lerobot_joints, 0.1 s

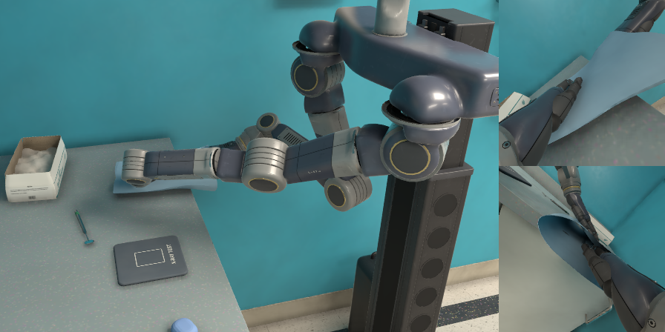R joints 55 -19 14 117 60 -73 -70, 319 -378 829, 39 -2 -92, 92 -3 39, 30, tips 55 104 75, 27 143 97, 4 154 101, -17 145 97, -39 119 90. L joints -41 72 38 7 14 -59 -77, 489 -308 850, -7 -22 -97, 7 97 -22, 30, tips 56 -104 74, 26 -143 97, 4 -154 102, -18 -145 98, -40 -121 88. Torso joints 568. Camera 604 929 1584, -26 -85 -46, -96 29 1
{"right_j1.pos": 55.0, "right_j2.pos": -18.6, "right_j3.pos": 13.9, "right_j4.pos": 116.9, "right_j5.pos": 59.6, "right_j6.pos": -73.5, "right_j7.pos": -69.5, "right_grip.pos": 31, "right_thumb_x.pos": 55.3, "right_thumb_y.pos": 103.8, "right_thumb_z.pos": 74.7, "right_index_x.pos": 27.0, "right_index_y.pos": 143.3, "right_index_z.pos": 96.9, "right_middle_x.pos": 4.4, "right_middle_y.pos": 153.8, "right_middle_z.pos": 101.3, "right_ring_x.pos": -17.5, "right_ring_y.pos": 145.1, "right_ring_z.pos": 97.4, "right_little_x.pos": -39.3, "right_little_y.pos": 119.0, "right_little_z.pos": 89.9, "left_j1.pos": -41.4, "left_j2.pos": 71.5, "left_j3.pos": 38.2, "left_j4.pos": 6.7, "left_j5.pos": 13.9, "left_j6.pos": -58.9, "left_j7.pos": -77.1, "left_grip.pos": 31, "left_thumb_x.pos": 55.7, "left_thumb_y.pos": -103.7, "left_thumb_z.pos": 74.2, "left_index_x.pos": 26.4, "left_index_y.pos": -143.0, "left_index_z.pos": 96.6, "left_middle_x.pos": 4.3, "left_middle_y.pos": -153.5, "left_middle_z.pos": 101.6, "left_ring_x.pos": -17.7, "left_ring_y.pos": -145.2, "left_ring_z.pos": 97.5, "left_little_x.pos": -39.6, "left_little_y.pos": -120.9, "left_little_z.pos": 87.9, "t1.pos": 568.0}

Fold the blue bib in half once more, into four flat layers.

{"right_j1.pos": 54.7, "right_j2.pos": -18.2, "right_j3.pos": 13.9, "right_j4.pos": 116.7, "right_j5.pos": 58.3, "right_j6.pos": -74.0, "right_j7.pos": -68.7, "right_grip.pos": 28, "right_thumb_x.pos": 56.0, "right_thumb_y.pos": 103.5, "right_thumb_z.pos": 74.3, "right_index_x.pos": 27.5, "right_index_y.pos": 141.8, "right_index_z.pos": 98.0, "right_middle_x.pos": 4.5, "right_middle_y.pos": 149.2, "right_middle_z.pos": 106.6, "right_ring_x.pos": -17.6, "right_ring_y.pos": 143.4, "right_ring_z.pos": 98.7, "right_little_x.pos": -40.0, "right_little_y.pos": 123.0, "right_little_z.pos": 84.9, "left_j1.pos": -40.0, "left_j2.pos": 72.7, "left_j3.pos": 38.3, "left_j4.pos": 2.5, "left_j5.pos": 14.1, "left_j6.pos": -56.3, "left_j7.pos": -78.1, "left_grip.pos": 31, "left_thumb_x.pos": 55.7, "left_thumb_y.pos": -103.7, "left_thumb_z.pos": 74.2, "left_index_x.pos": 26.4, "left_index_y.pos": -143.0, "left_index_z.pos": 96.6, "left_middle_x.pos": 4.4, "left_middle_y.pos": -153.4, "left_middle_z.pos": 101.7, "left_ring_x.pos": -17.7, "left_ring_y.pos": -145.1, "left_ring_z.pos": 97.7, "left_little_x.pos": -39.9, "left_little_y.pos": -121.4, "left_little_z.pos": 86.9, "t1.pos": 567.7}
